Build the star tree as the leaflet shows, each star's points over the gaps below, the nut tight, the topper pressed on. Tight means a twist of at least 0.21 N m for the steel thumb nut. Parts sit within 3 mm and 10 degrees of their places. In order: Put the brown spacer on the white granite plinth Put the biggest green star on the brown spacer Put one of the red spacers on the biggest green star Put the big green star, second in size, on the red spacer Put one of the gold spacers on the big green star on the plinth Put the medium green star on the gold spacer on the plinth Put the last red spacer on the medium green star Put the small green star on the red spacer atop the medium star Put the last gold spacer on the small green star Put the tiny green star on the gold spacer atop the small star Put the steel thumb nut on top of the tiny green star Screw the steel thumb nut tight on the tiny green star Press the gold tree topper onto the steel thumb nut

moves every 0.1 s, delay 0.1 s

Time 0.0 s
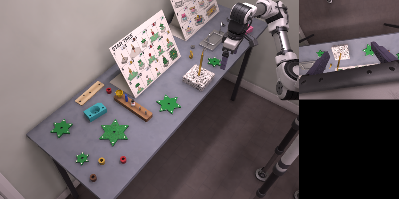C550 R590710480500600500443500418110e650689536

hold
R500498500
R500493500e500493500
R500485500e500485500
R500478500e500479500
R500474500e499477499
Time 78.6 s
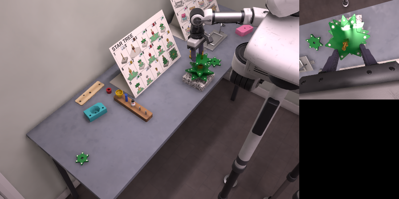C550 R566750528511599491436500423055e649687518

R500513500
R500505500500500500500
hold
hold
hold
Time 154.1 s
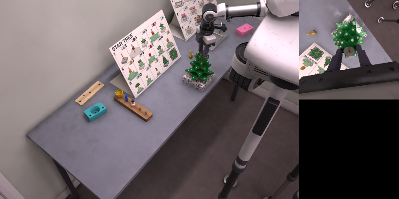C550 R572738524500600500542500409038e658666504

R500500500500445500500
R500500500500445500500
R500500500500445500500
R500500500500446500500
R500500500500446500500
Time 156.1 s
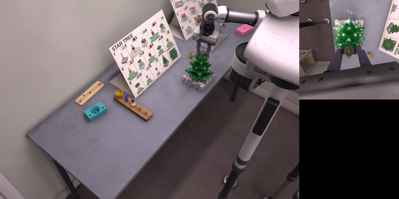C550 R571738524500600500403500525038e660690509

R500500500500445500500
R500500500500445500500e499497500
R500500500500446500500e499489499
R500500500500449500500
R500500500500455500482
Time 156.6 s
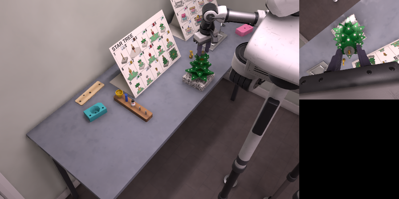C550 R572738524500600500419500442038e660690509

R500500500500469500500
R500500500500483500500
R500500500500493500500
hold
hold
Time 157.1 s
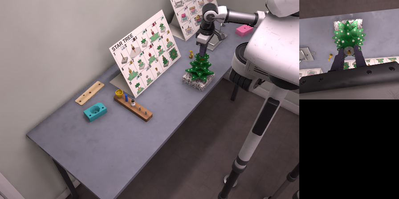C550 R572738524499600500448499415025e660692509

R500500500500500500492
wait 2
R500500500500522500500
R500500500500545500500
R500500500500556500500
R500500500500556500500
R500500500500556500500
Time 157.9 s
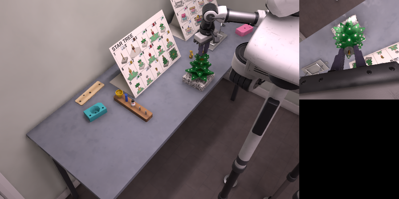C550 R571738524499600500408499460025e660688508

R500500500500556500500
R500500500500556500500
R500500500500556500500
R500500500500556500500
R500500500500556500500
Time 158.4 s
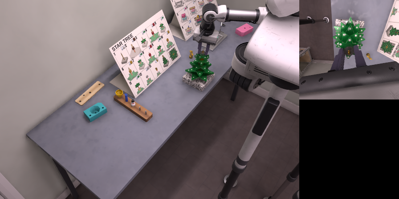C550 R571738524500600500412499547025e660682507

R500500500500556500500
R500500500500556500500
R500499500500557500500
R500499500500557500500
R500499500500556500500
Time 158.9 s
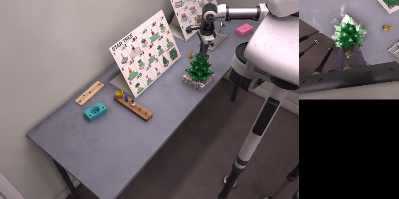C550 R571738524500600501493499600025e660675506

R500499500500556500500
R500499500500556500500
R500499500500556500500e498486496
R500499500500557500500e500500500
R500499500500557500500
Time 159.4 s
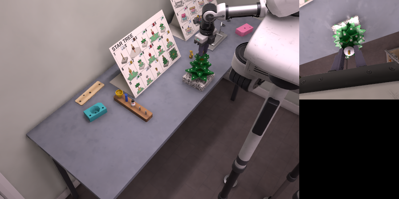C550 R571738525501600500580500560025e658666504

R500499500500557500500e501501500
R500499500500557500500e501504501
R500499500500557500500
R500500500500558500490e501501500
R500500500500558500490e499502501
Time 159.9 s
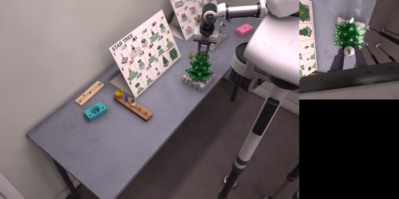C550 R572738525500600500594500465028e659666504

R500500500500553500490
R500500500500534500490
R500500500500515500490
R500500500500504500490
R500500500500501500490
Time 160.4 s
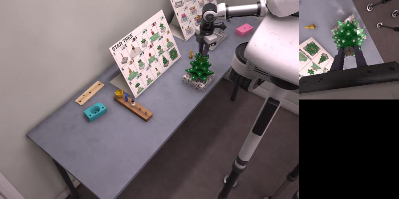C550 R572738524500600500548500412027e658665503

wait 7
R500500500500500500514
R500500500500500500511
hold
hold
hold
hold
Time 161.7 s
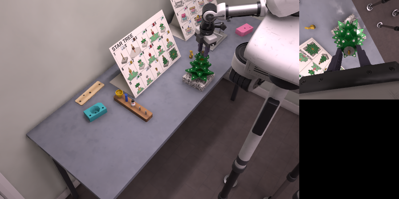C550 R572738524500600500548500412038e658665503

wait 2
R500483501
R499469505500498500500e502501499
R498475517500491500500e500516508
R497494529500485500500e495523515
R496506536500482500500
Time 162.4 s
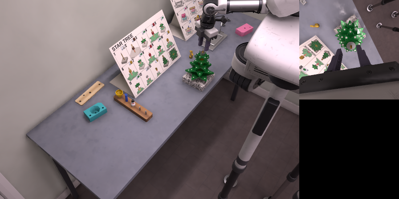C550 R571729529500600500555500416038e658669505

R496510537500481500500
R496511536500480500500
R496511537500480500500
R496511537501481500500
R496511536501481500500
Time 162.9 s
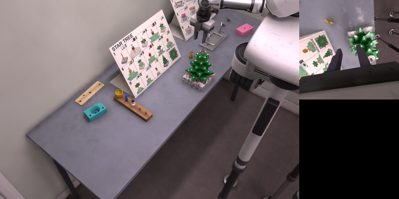C550 R569733546500600499578499437038e653675512

R496511535501481500500
R496513534501481500500
R496516530501481500500
R497519526501481500500
R498523521500481500500
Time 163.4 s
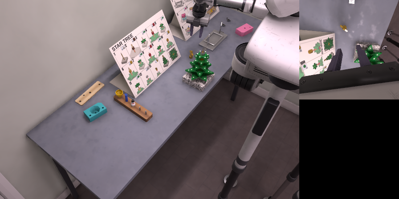C550 R567740564500600500595500467038e646681519

R499526517500481500500
R498530511501481500500
R499532507501481500500
R499535503500481500500
R500535501500481500500
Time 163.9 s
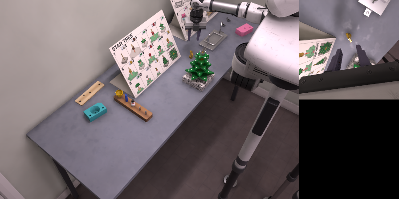C550 R567754572501600500600499502038e642689522

R500531500501484501500
R501524500501488500500
R500514500500493500500
hold
R500500500
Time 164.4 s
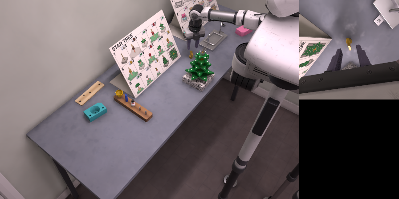C550 R567768572501600500596499527038e641696523

hold
hold
hold
R500512500
R500524500500501500500
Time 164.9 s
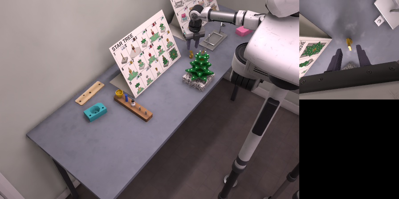C550 R567770572500600500596500527038e641697523

R500530500
R500526500500500500462
R500517499e500511499
R500508499e500508499
R500503500
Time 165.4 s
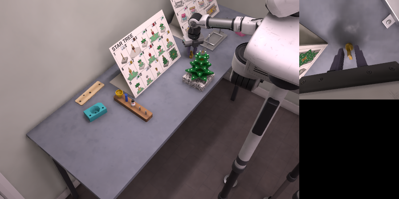C550 R567780572500600500596500526021e640703523

hold
hold
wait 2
R501482499500501500500
R501464497500503500500
R501451489500508500500
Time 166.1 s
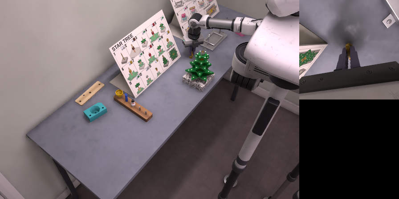C550 R567779572500600500597500526007e641702523

R501450480500513500500
R503450475500517500500
R504452473499519500500
R504453472499520500500
R503454471499521500500
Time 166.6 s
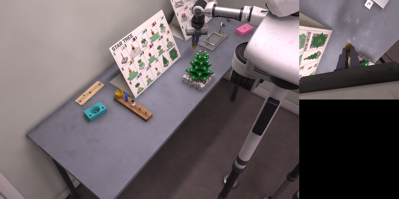C550 R568753562500600501600500502007e647688519

R503454471499521500500
R503455470499520500500e509476488
R503459468499520500500
R503466465499521500500
R504475460500521500500
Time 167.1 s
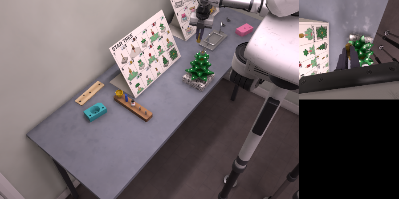C550 R570728545500600500593500463007e654673510

R505484457500520500500
R505492460499517500500
R504497466499513500500
R502500480499508500500
R500501492
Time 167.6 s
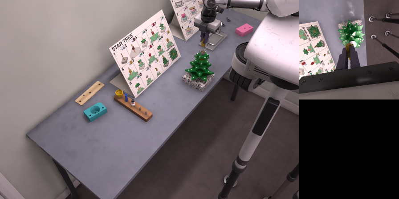C550 R572722527500600501579500438007e659666503

hold
hold
R500505500
R500509500
R500511500
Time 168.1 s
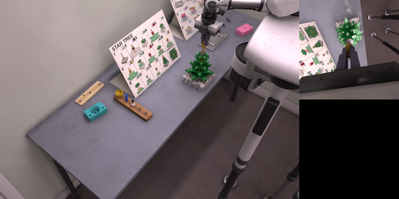C550 R572723525500600500577500436007e659666503

R500509500
R500506500
R500504500
R500504500
R500504500
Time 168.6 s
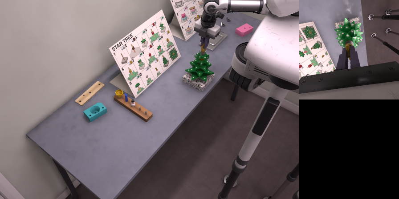C550 R572727525500600500577500436007e659668503

R500504500
R500504500
R500503500
hold
hold
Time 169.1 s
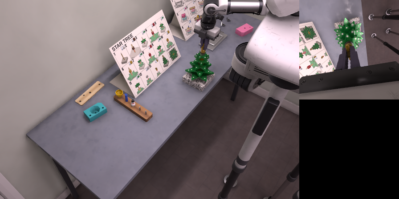C550 R572729524500600500577500436007e660668504

hold
R500502500499501500500
R500504500498501501500
R500505500
R500506500499501501500
R500507500
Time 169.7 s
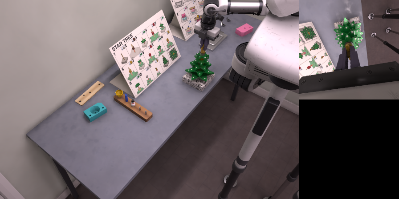C550 R572730524500600499577500436007e660669504

hold
R500504500
R500501500
R500499500
hold
hold
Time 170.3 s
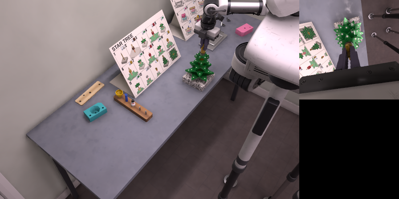C550 R572730524499600499576500435007e660669504

R500498501499500501533
hold
hold
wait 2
R500501499
hold
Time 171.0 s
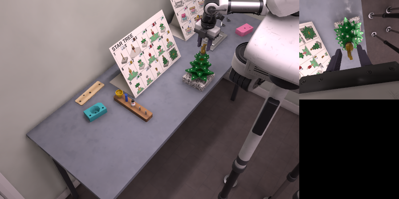C550 R572729525499600498576500435040e660669504

hold
hold
R500487500
R500475499e499492497
R501466496e500490495
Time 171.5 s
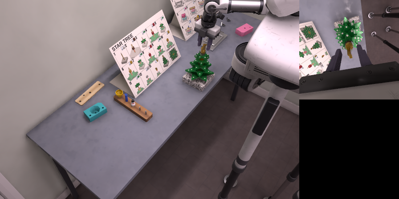C550 R572726525499600498576500435040e660669503

R503465490
R508471477
R512480463
R515486455
R515489454
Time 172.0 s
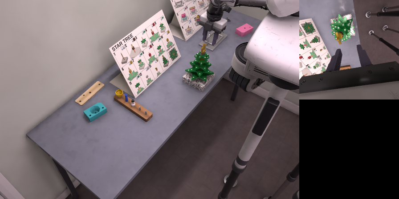C550 R575712513498600499576500435040e663663497

R512492461e513508487
R509495471e508517499
R505498484e503514503
Re500506502
hold
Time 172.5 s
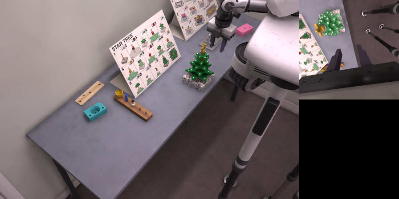C550 R580708498499600499576500435040e669667491

R500500500
hold
hold
hold
hold
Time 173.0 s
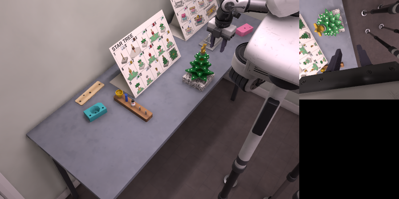C550 R580708498499600498576500435040e669667491

hold
hold
hold
hold
hold
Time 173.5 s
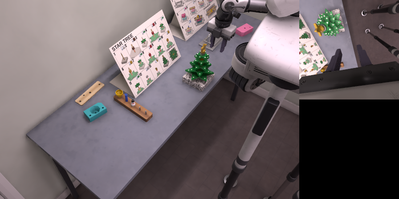C550 R580708498499600498576500435040e669667491

done
